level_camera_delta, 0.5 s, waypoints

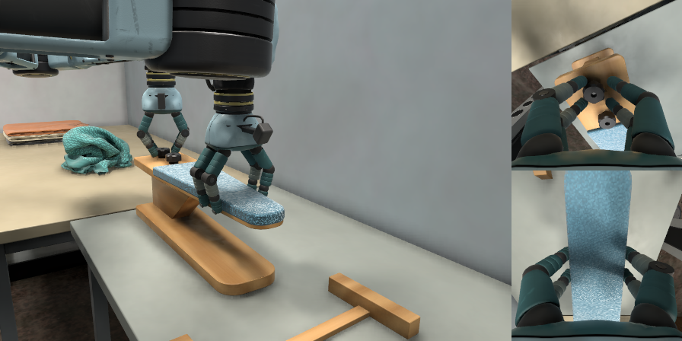R -31 203 618, 0 100 0, -83 0 -55, 62, tips 18 -38 131, 19 40 131, -19 43 131, -19 -42 131. L -197 183 884, 0 100 0, 98 0 19, 26, tips 18 21 131, 19 -21 131, -19 -21 131, -19 21 131. Base. Camera 1115, 0 25 97, 100 -1 0

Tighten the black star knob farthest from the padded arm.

R501500499500501500485t500520497i500464490m500460490r500540490 L496500500499500500501t500500500i500500500m500500500r500500499 B500500499
